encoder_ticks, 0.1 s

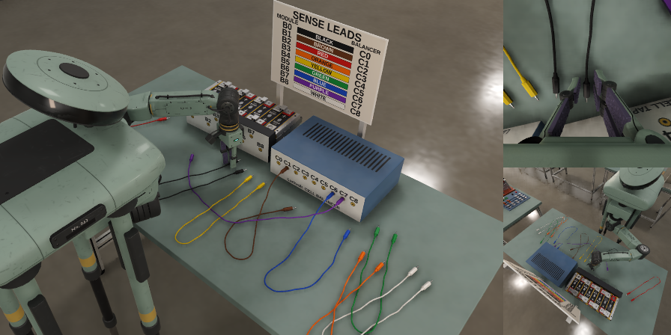R joints -66 97 81 117 -100 -94 -34, 653 56 18, 0 0 -100, 29 96 0, 22. Torso joints 564. Base. Camera -273 -847 1138, 56 49 -67, 66 -75 0
1292,3148,2975,3376,914,974,1659,22,564,0,0,2048

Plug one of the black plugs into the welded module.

1292,3147,2976,3377,915,975,1659,13,564,0,0,2048
